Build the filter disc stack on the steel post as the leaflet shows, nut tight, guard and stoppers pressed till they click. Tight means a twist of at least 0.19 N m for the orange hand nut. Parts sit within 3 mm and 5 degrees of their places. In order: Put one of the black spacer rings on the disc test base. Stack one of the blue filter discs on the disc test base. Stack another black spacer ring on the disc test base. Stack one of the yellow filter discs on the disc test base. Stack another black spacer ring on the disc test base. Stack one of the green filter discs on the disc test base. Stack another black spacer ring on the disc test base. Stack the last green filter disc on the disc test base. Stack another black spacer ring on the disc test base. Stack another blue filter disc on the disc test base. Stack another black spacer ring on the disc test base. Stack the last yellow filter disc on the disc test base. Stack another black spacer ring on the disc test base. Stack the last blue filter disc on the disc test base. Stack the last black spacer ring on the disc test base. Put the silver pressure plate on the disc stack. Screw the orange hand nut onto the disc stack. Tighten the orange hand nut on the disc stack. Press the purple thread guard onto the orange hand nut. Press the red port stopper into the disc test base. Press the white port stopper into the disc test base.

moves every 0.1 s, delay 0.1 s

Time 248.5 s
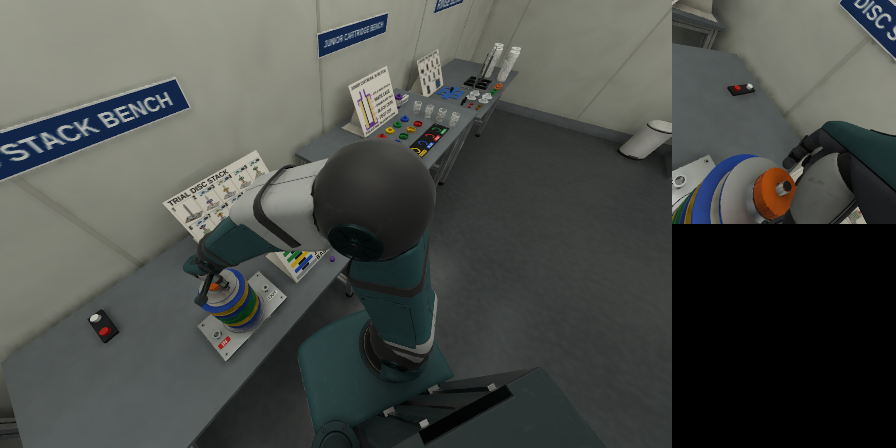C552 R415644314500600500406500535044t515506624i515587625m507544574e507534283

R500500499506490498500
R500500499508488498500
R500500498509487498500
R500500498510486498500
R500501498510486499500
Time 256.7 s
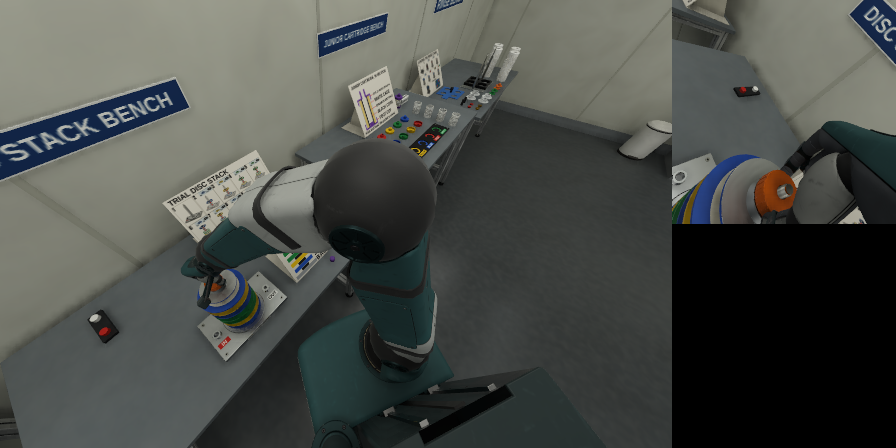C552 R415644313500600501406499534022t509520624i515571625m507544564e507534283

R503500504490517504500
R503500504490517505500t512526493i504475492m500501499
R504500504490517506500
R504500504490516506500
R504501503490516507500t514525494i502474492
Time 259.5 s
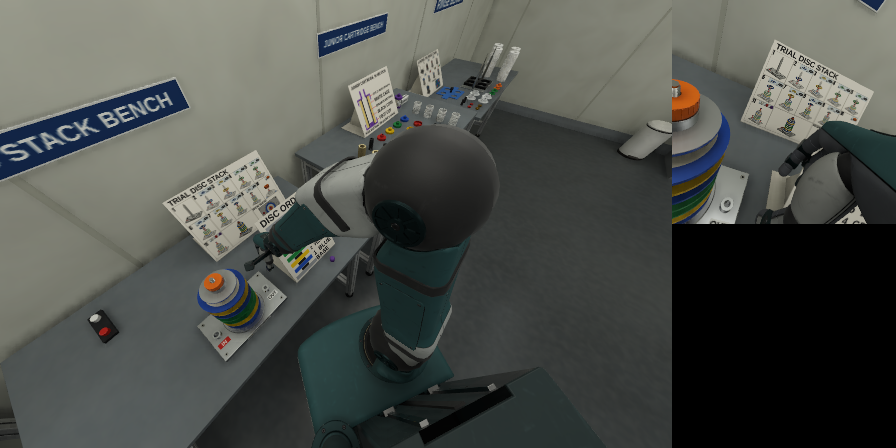C552 R449655336488598484445507583025t515519624i515575625m507543574e515533288

R540534531501505493500t500502500i500497500m500501500
R541533531501506494500t500507499i500492499m500500499
R541533530502506495500t499495501i499505501m500500502
R542534529504507496500
R542534529505507497500
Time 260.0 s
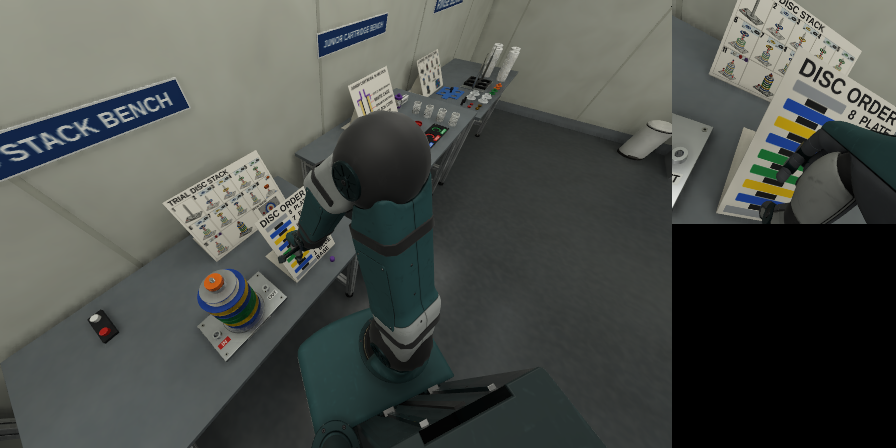C552 R469672351497599486454511588017t515524624i515570625m506543573e509539305

R542534528505507498500
R542535528506507498500
R541534527507507498500
R536530524507506498500
R530524519506505498500
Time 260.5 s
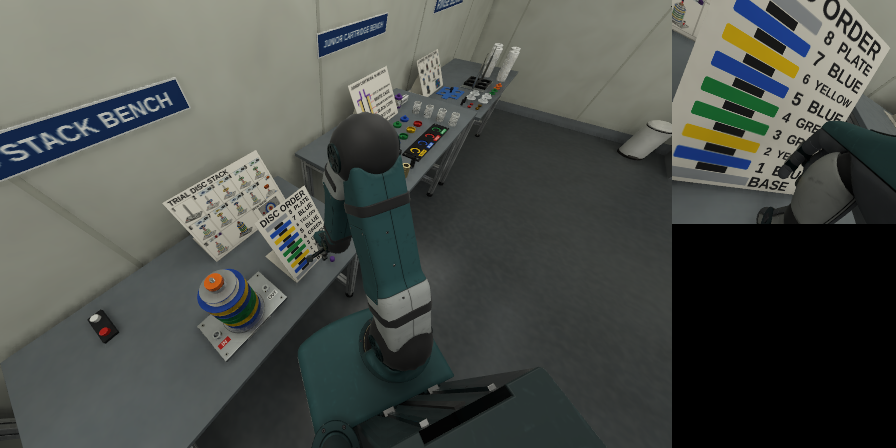C552 R487688363499600495465505594022t515521624i515573625m506543574e509548323

R518514511
hold
R503501501
hold
hold
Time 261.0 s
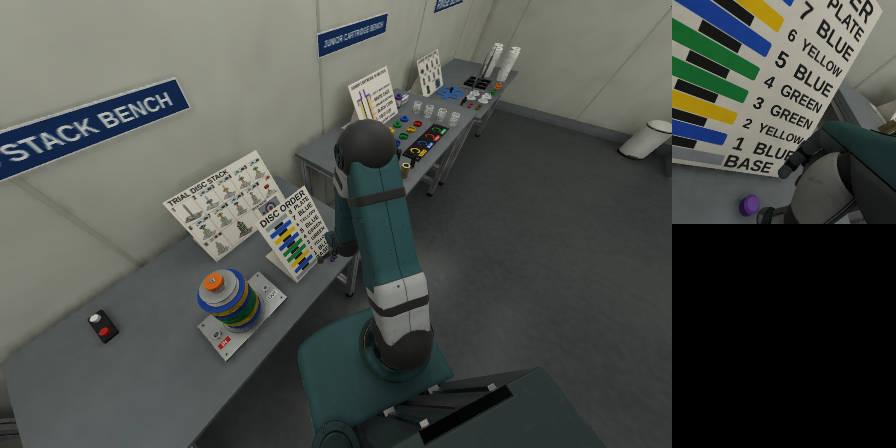C552 R495695368500600500469500595022t515521624i515573625m506543574e511555331

hold
R500509500
R500520501
R500525501
R500525501
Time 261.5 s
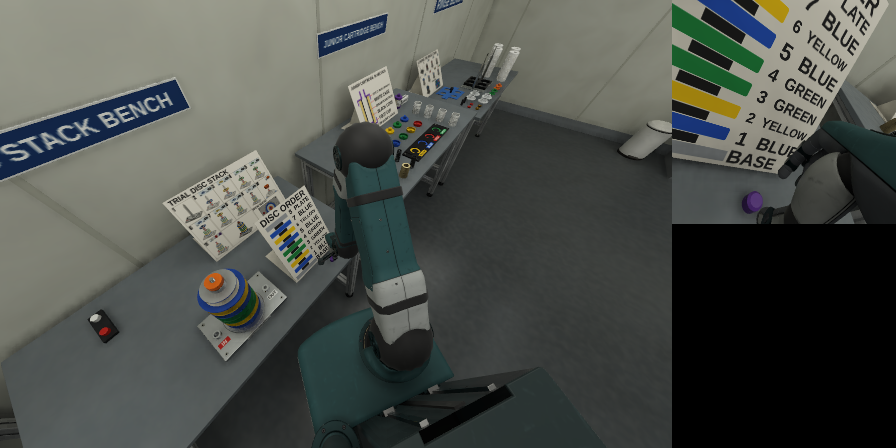C552 R495700369500600500469500595022t515521624i515573625m506543574e509561337

R501522500
R500518500
R500510500
hold
hold
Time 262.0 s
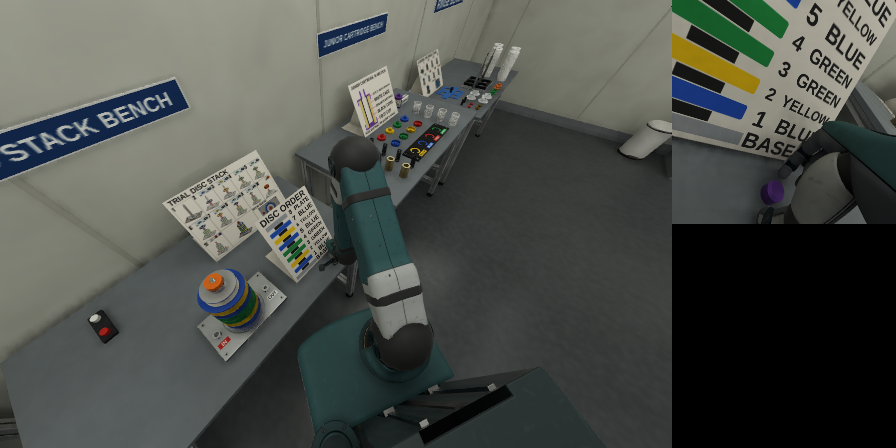C552 R495709369500600500469500595022t515521624i515573625m506543574e508568342

Rt501501500
Rt501505500i501496500m500500499
Ri500496500m499500500
Rt500511500i500488500m500500501
Rt500510500i500489500m500500501
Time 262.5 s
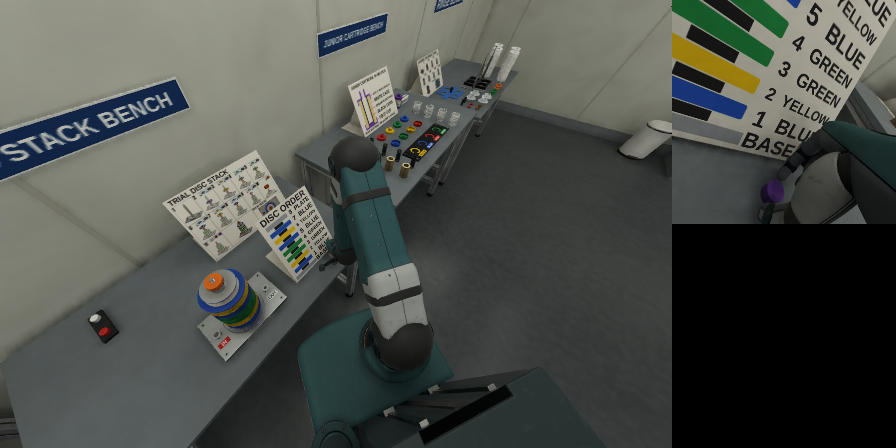C552 R495709369500600500469500595016t516525624i516570625m506543574e508568342

Rt500510500i501489500
Rt500501500i500497499m500500499
Rt501505498i501493497m500500497
Rt501509496i502489495
Rt501510496i501491496m500500497
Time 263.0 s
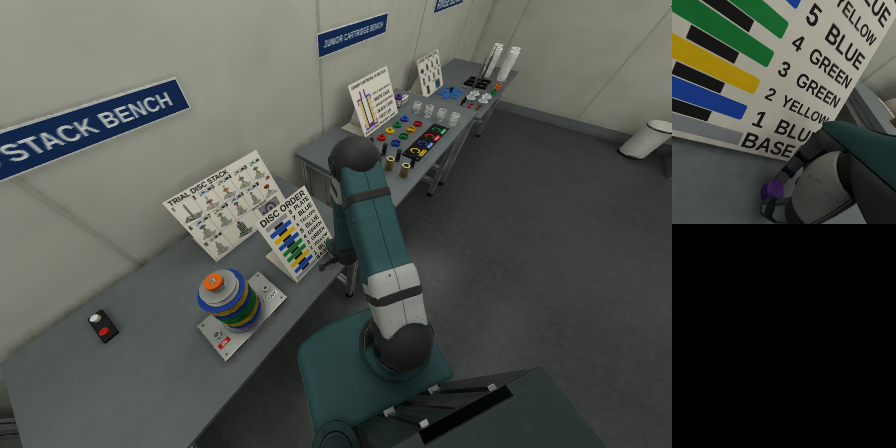C552 R495709369500600500469500595008t515530625i516562625m506544573e508568342

R500498500t501513496i501489497m500500497
R499489499t501511497i501491498m500500497
R496479497500499500500t500507499i501494499m500500497
R486471490500495500500t500505499i501495499m500500497
R475468483500491500500m500500497
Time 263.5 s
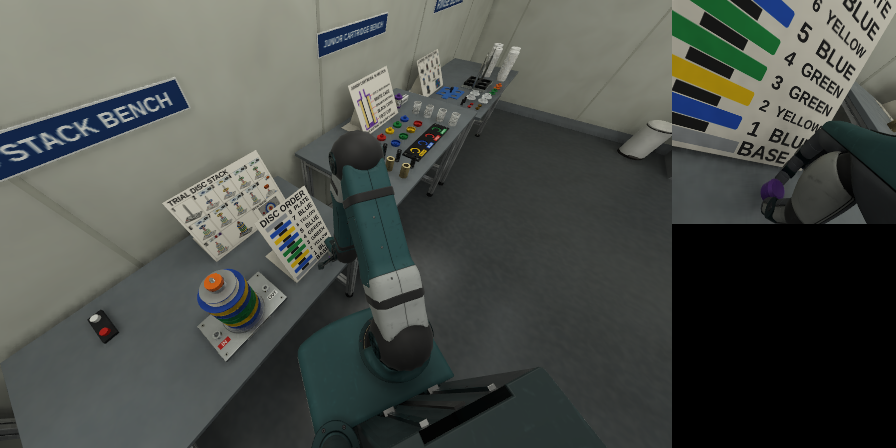C552 R493701367500600500466500594008t515530624i515563625m506544568e508560336

R468467479500489500500t501506499i501494499
R467469479500489500500t501507498i501493498m500501498
R471473481500490500500t501508498i501491497m500501498
R476479484499492500500t501510498i501490497m500501498
R485488491t501511497i501490497m500500498
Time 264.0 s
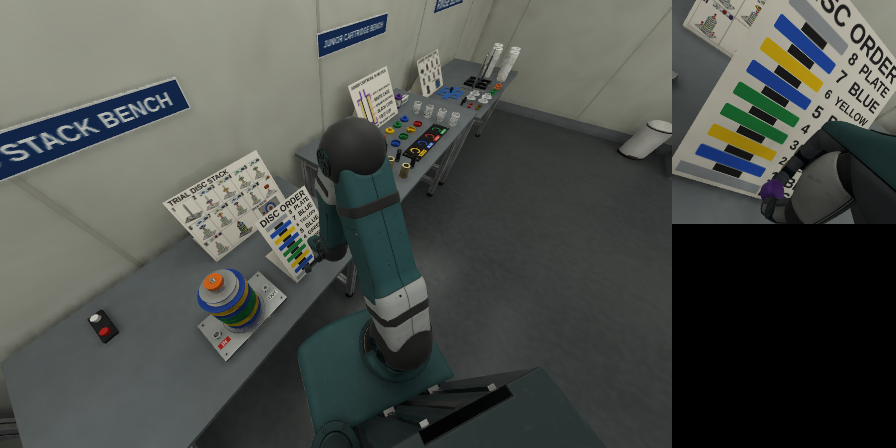C552 R479686358501600500450500587008t515530624i515562625m507545564e505547319

R493495496500499501500t501510498i501491498
Rt501506499i501495499
Rt501505499m500500501
Rt500505499m500500502
hold
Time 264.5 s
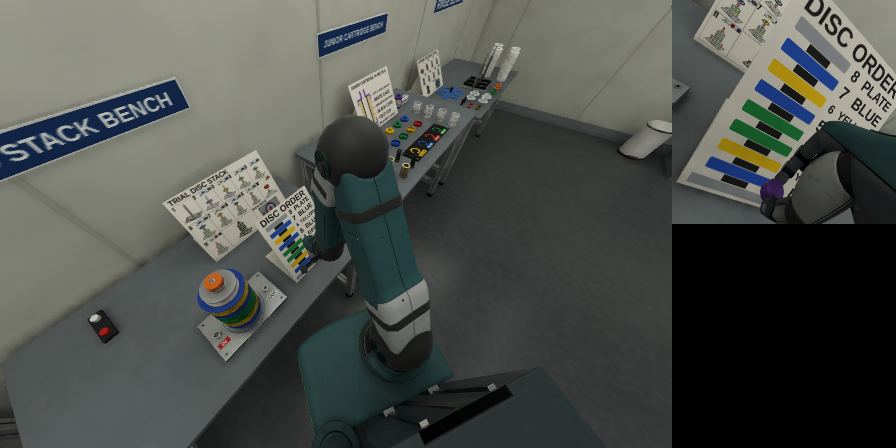C552 R477685357500600500449500586008t516530624i516563626m507545564e504546317

R494495497500498500500
R484485490500494500500
R474476483500491500500
R469470479500489500500
R466468478499488500500t501506498m500500501
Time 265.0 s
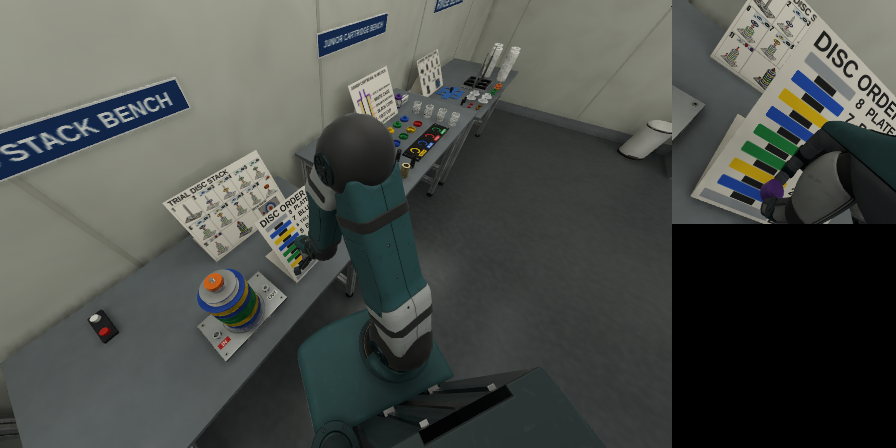C552 R468676351500600501440499580008t515530624i516563626m507545565e506541307

R464467477499488500500t501507498i501493498
R463467476499488500500t501509498i501491498m500500499
R463467476500489501500i501490497m500500498
R464467476500489501500t501511497i501489497
R464466476499489500500i502488496
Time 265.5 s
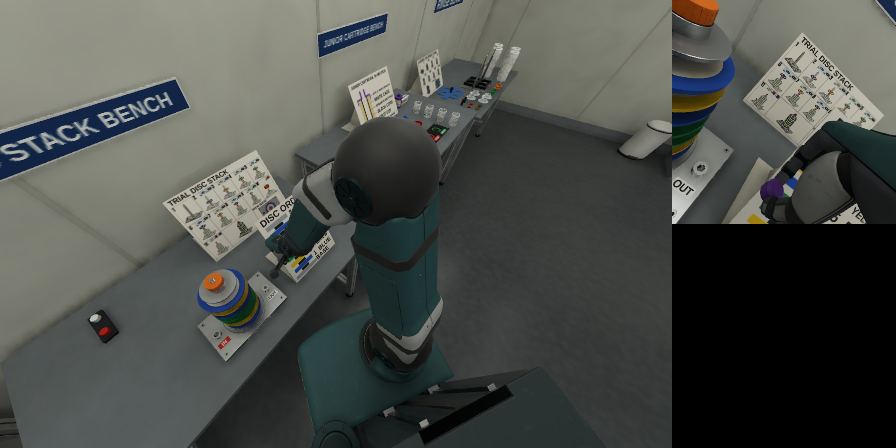C552 R450659340500600501425499566007t515531624i515562626m507545564e512534290

R464466476499489500500t501512496m500500499
R463467476499490500500
R463466476499490501500
R464466476500490501500
R465467475500490501500
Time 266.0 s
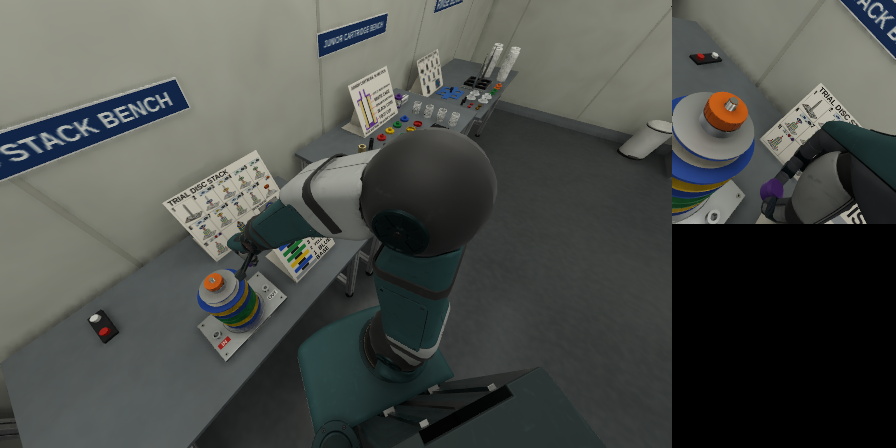C552 R433642328500600501414500550007t515531624i516562625m507545563e517532282

R464469474499491500500
R466477474499491500500
R470490475499492500500
R478498481500494501500
R489500490
